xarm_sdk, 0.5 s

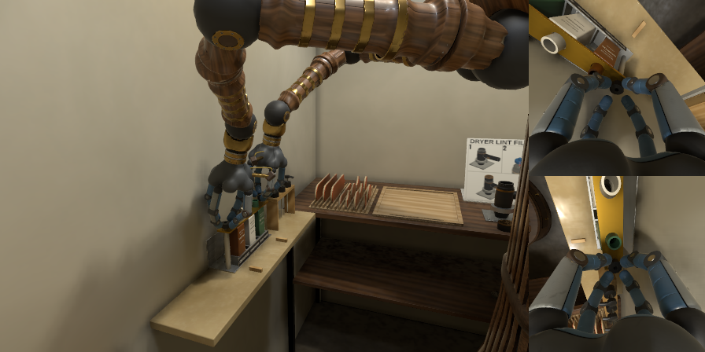R 713 -121 161, 24 0 -97, 67 -73 16, 26, tips 0 -26 179, 22 0 177, 1 20 175, -23 0 175. L 711 130 161, 24 0 -97, -96 11 -24, 33, tips 0 27 179, 27 0 179, 0 -26 179, -26 0 179. Base. Camera 201 961 552, 40 -88 -27, -91 -41 -4
right.set_servo_cartesian([712.9, -121.1, 161.4, 170.4, -10.1, 44.3])
right.set_gripper_position(115)
right.move_thumb(0.0, -26.1, 178.9)
right.move_index(21.7, 0.1, 176.6)
right.move_middle(0.7, 20.0, 175.5)
right.move_ring(-22.6, 0.0, 175.4)
left.set_servo_cartesian([710.6, 130.1, 161.4, -166.1, 1.4, -96.0])
left.set_gripper_position(145)
left.move_thumb(0.0, 26.5, 179.1)
left.move_index(27.4, 0.5, 179.3)
left.move_middle(-0.3, -26.3, 179.1)
left.move_ring(-26.3, -0.2, 178.6)
base.move(0.0, 0.0, 0.0)

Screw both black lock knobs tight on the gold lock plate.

right.set_servo_cartesian([713.1, -121.9, 161.1, 166.2, 2.1, 98.2])
right.set_gripper_position(127)
right.move_thumb(0.0, -26.0, 179.1)
right.move_index(22.7, 0.1, 178.1)
right.move_middle(0.3, 22.5, 177.5)
right.move_ring(-23.9, 0.8, 177.6)
left.set_servo_cartesian([711.2, 129.8, 161.7, -170.5, -10.3, -42.2])
left.set_gripper_position(136)
left.move_thumb(0.0, 23.5, 179.1)
left.move_index(24.0, 0.3, 179.2)
left.move_middle(-0.3, -23.5, 179.2)
left.move_ring(-24.4, -0.3, 179.1)
base.move(0.1, -0.1, 0.0)
